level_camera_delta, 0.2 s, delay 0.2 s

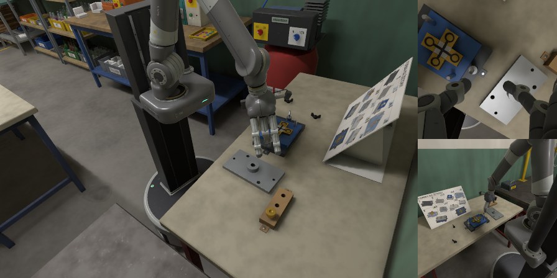R 152 607 700, 20 98 -5, -12 -3 -99, 58, tips 0 -42 175, 30 122 160, 0 39 178, -30 124 157. Base. Camera 725, -7 66 75, 99 10 0

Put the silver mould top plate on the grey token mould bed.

R469508460497560493501t500500500i500504497m500500500r500499501 B500500500
